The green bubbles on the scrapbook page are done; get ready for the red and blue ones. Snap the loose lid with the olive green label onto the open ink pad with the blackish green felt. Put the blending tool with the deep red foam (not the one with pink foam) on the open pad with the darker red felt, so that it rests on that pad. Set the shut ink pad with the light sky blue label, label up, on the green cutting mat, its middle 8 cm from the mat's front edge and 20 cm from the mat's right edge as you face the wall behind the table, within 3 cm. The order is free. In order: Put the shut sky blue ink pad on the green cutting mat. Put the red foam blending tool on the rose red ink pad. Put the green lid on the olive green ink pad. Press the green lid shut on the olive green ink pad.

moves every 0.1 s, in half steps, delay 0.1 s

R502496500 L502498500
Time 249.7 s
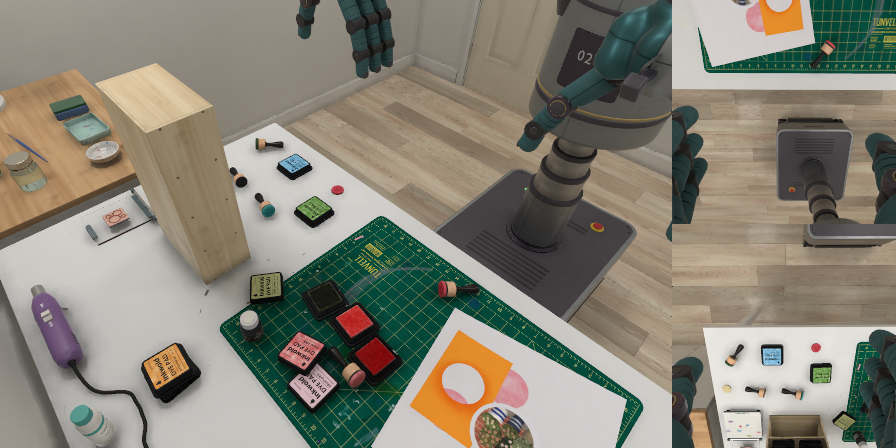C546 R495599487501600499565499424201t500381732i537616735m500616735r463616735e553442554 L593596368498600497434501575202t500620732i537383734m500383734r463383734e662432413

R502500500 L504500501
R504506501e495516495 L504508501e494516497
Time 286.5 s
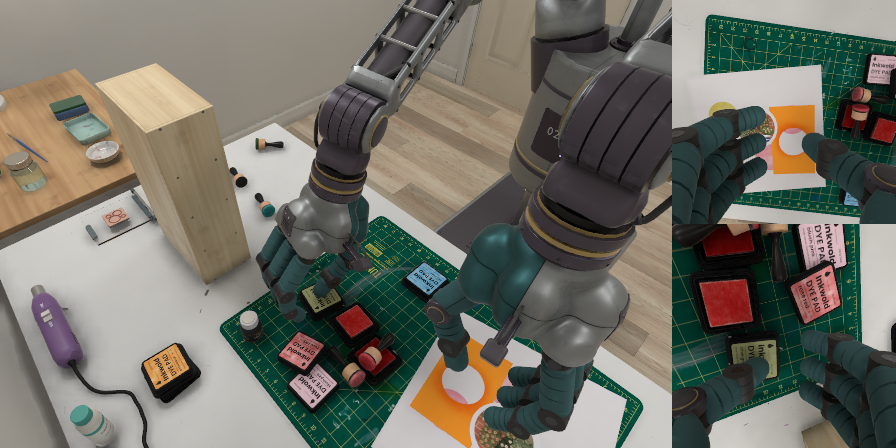C546 R482664364476596485416471454038t500467731i537533734m500533734r463532735e566551463 L542628307489599487425501566045t500538732i537465735m500465735r463465734e632536394

Rt500494502
Rt500493503
R501500504
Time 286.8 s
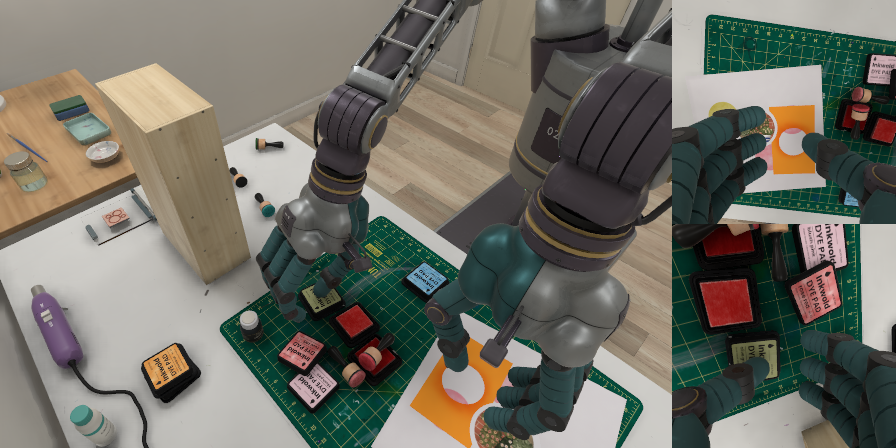C546 R482664364476596485416472454037t500467731i537533734m500533734r463532735e566551463 L542628307489599487425501566045t500538732i537465735m500465735r463465734e632536394

R501472504t500492503
R505442507t500486502i500506500m500505500r500506500
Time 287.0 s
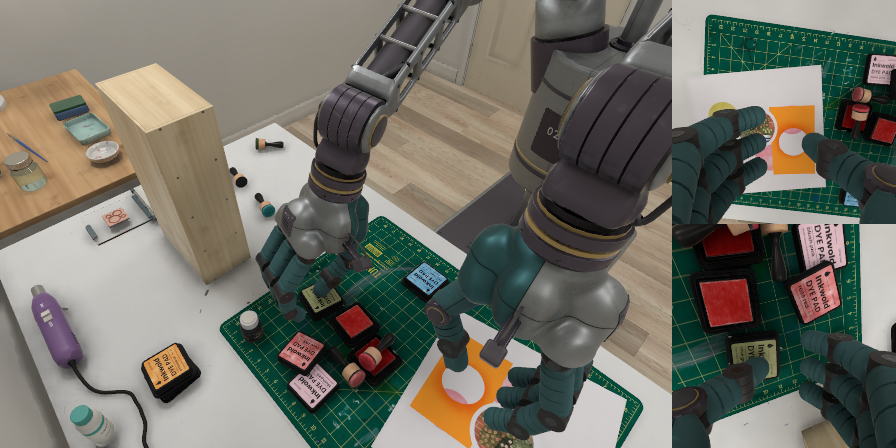C546 R482663364476596485416472454039t500465732i537533734m500533734r463532735e566551463 L542628307489599487425501566045t500538732i537465735m500465735r463465734e632536394

R511416510t500485500i500511500m500511500r500512500
R525406522t500487498i500516500m500516500r500516500
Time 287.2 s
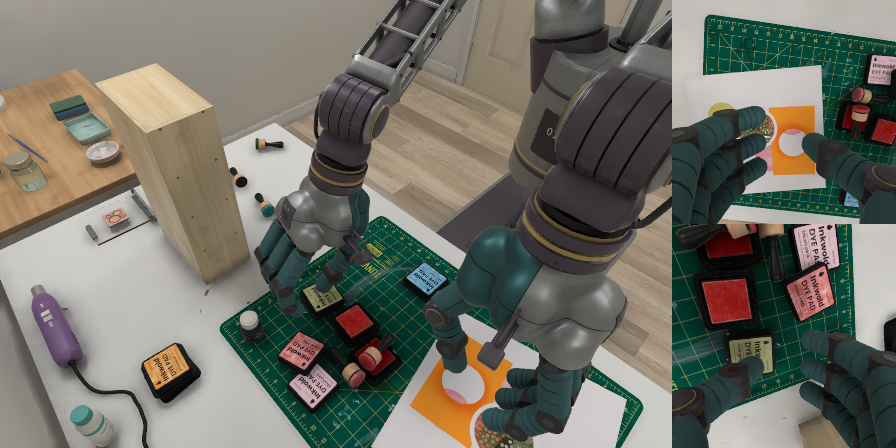C546 R482657364475596485416471454049t500457734i537535734m500535734r463535735e566546464 L542629307490599487425501566045t500538732i537465735m500465735r463465734e632536394

R539412534t500489498i500515500m500516500r500515500e508416530
R548420544t500494499m500510500r500510500e510410538
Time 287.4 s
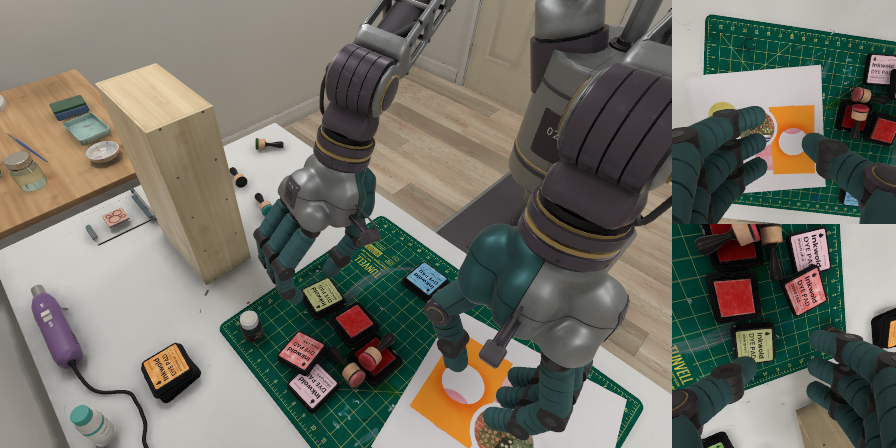C546 R485648366474595484416470454068t500449733i537545735m500545735r463545735e567537467 L542628307490599487425501566045t500538732i537465735m500465735r463465734e632536394

R549426548e513418536
R544438541
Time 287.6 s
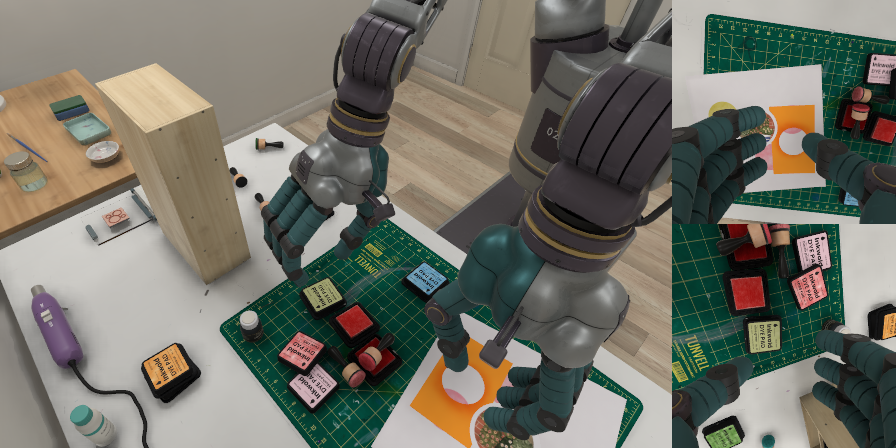C546 R489641371473595484417469454078t500445732i537552735m500552735r463552735e569524472 L542628307490599487425501566045t500538732i537465735m500465735r463465734e632536394

R532454529
R520474517
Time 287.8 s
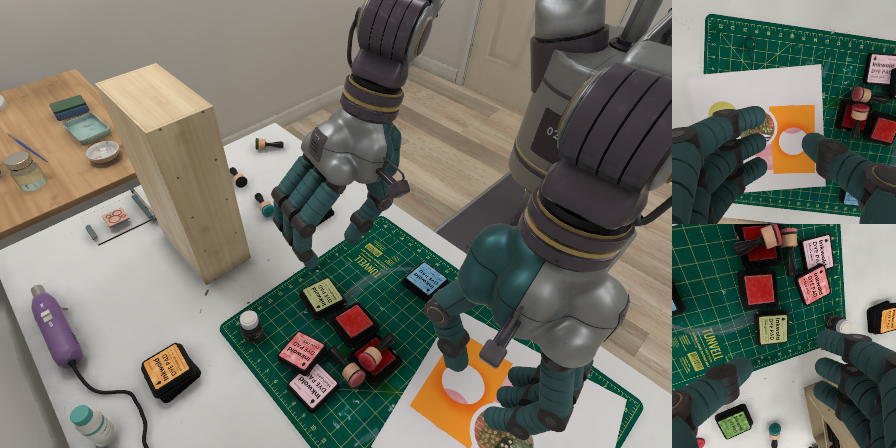C546 R494635375473595483417468454078t500445732i537552735m500552734r463552735e572514477 L542628307490599487425501566045t500538732i537465735m500465735r463465734e632537394

R507488507
hold
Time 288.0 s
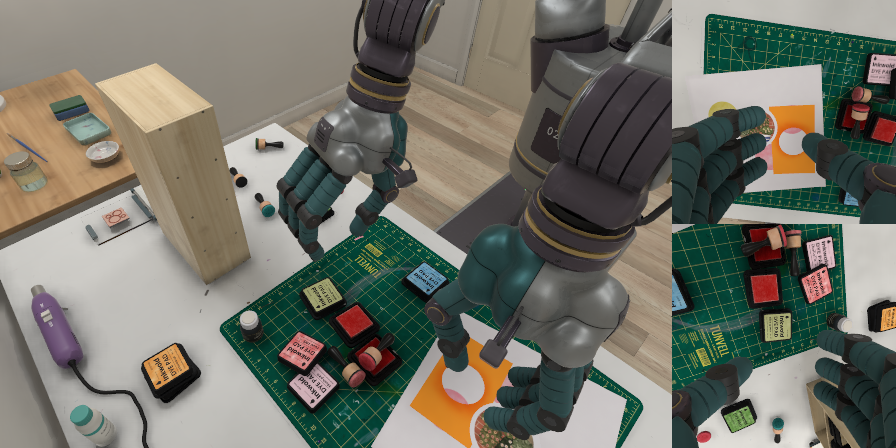C546 R495633376474595484417469454079t500445732i537552735m500552734r463552735e573511478 L542628307490599487425501566045t500538732i537465735m500465735r463465734e632537394

hold
hold
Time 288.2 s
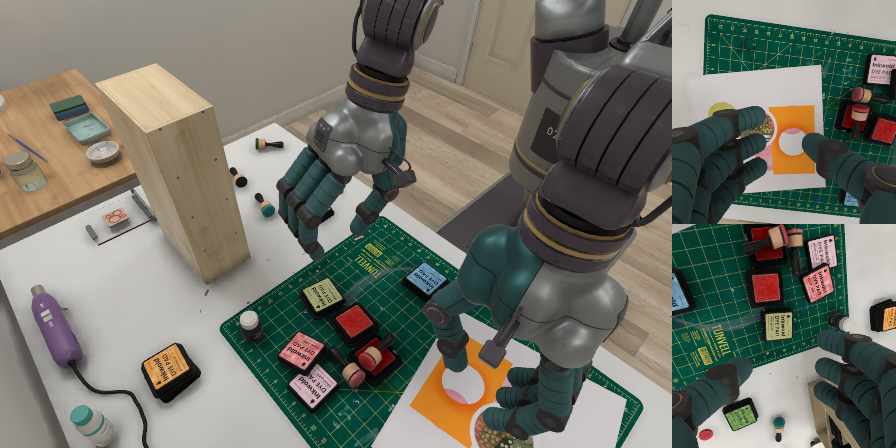C546 R495633376475595485416470454079t500445732i537552735m500552734r463552735e573511478 L542628307490599487425501566045t500538732i537465735m500465735r463465734e632536394

hold
hold
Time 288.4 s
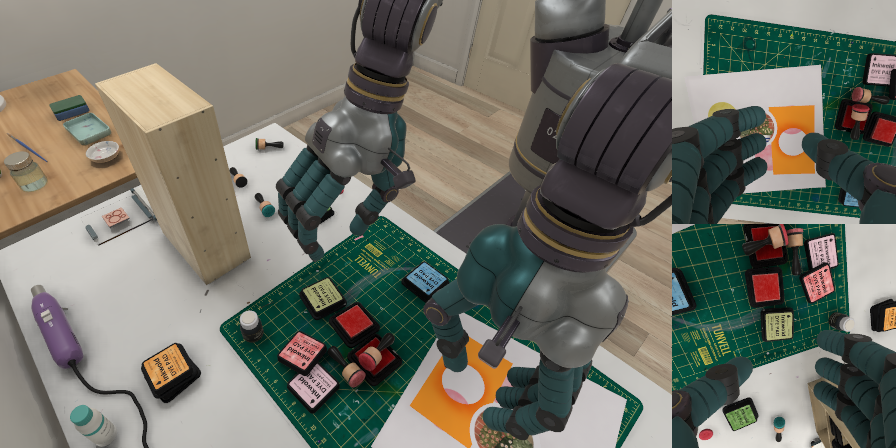C546 R495633376475596485416471454079t500445732i537552735m500552734r463552735e572512478 L542628307490599487425501566045t500538732i537465735m500465735r463465734e632536394

hold
hold
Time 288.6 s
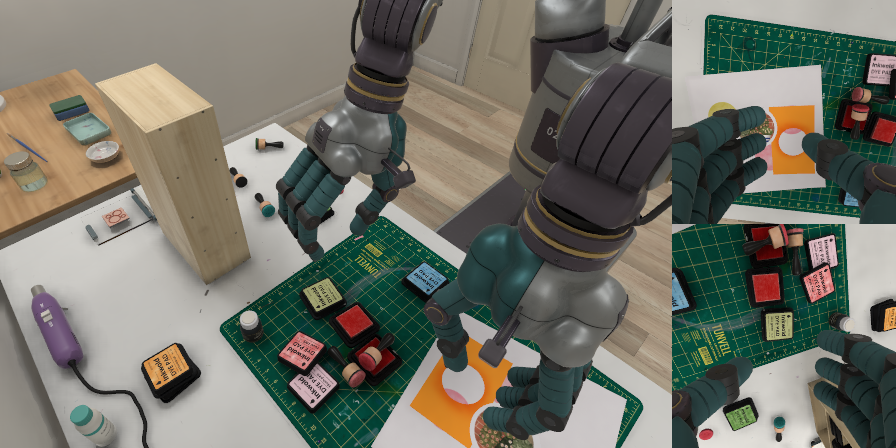C546 R495633376475596485416471454079t500445732i537552735m500552734r463552735e572512478 L542628307490599487425501566045t500538732i537465735m500465735r463465734e632536394

hold
hold
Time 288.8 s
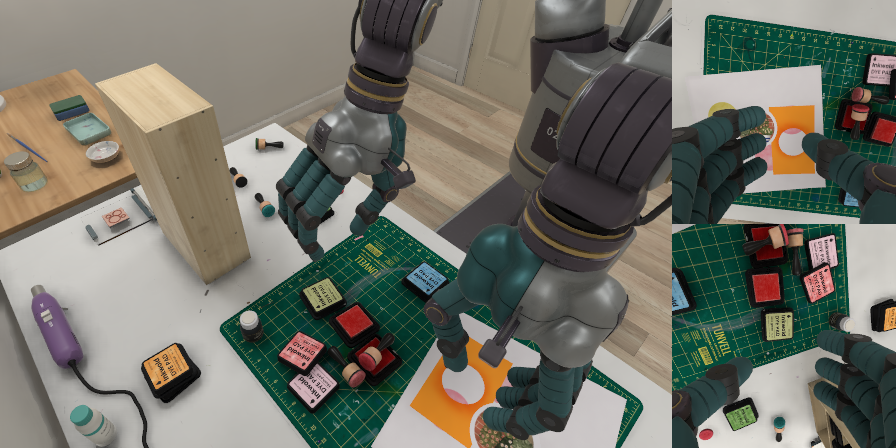C546 R495633376475596485416471454079t500445732i537552735m500552734r463552735e572512478 L542628307489599487425501566045t500538732i537465735m500465735r463465734e632536394

hold
hold
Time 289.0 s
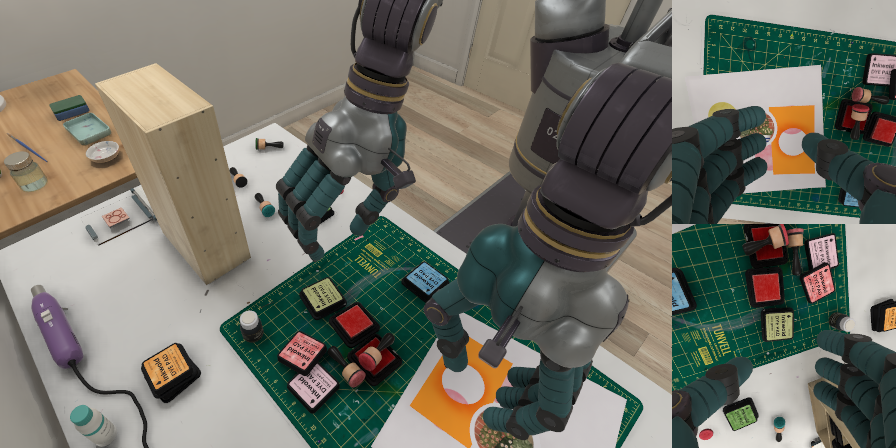C546 R495633376475596485416471454079t500445732i537552735m500552734r463552735e572512478 L542628307489599487425501566045t500538732i537465735m500465735r463465734e632536394

done
